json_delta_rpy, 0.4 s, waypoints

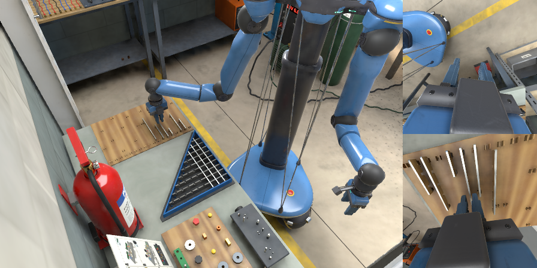R 208 -609 47, 0 0 -100, 77 -64 0, 13. L 419 301 77, 0 0 -100, 97 24 0, 46. Base. Camera 1119 -38 1154, -61 -23 -76, -34 94 -2

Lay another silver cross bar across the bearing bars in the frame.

{"right": {"position": {"x": 0.5, "y": 0.1, "z": -20.7}, "rotation": {"roll": -0.1, "pitch": 0.0, "yaw": 0.0}}, "left": {"position": {"x": -0.1, "y": -0.1, "z": 0.1}}, "base": {"forward": 0.0, "left": -0.1, "turn_left": 0.0}}
